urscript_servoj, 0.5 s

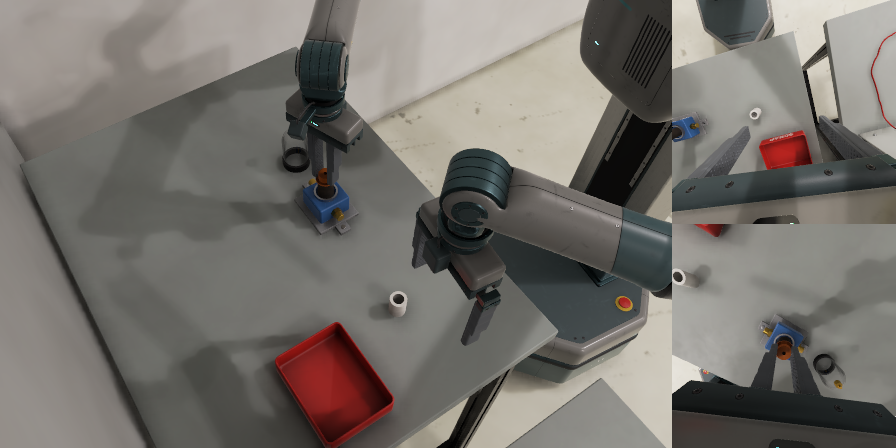R joints 94 18 -91 73 -87 91 -152, 712 -79 112, 0 0 -100, 47 -88 0, 24. L joints 101 39 -86 81 -83 101 -137, 688 279 212, 0 0 -100, 0 100 0, 128. Torso joints 682. Camera 1019 607 1041, -24 -51 -82, -90 44 0
servoj([1.6384, 0.3121, -1.5874, 1.2813, -1.5144, 1.5866, -2.6600]) # right
rq_move(207) # right
servoj([1.7559, 0.6721, -1.5069, 1.4122, -1.4563, 1.7669, -2.3844]) # left
rq_move(0) # left
set_torso([0.682])

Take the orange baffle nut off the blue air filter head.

servoj([1.6401, 0.3084, -1.5839, 1.2774, -1.5189, 1.5973, -2.8753]) # right
rq_move(227) # right
servoj([1.7549, 0.6713, -1.5073, 1.4101, -1.4568, 1.7662, -2.3859]) # left
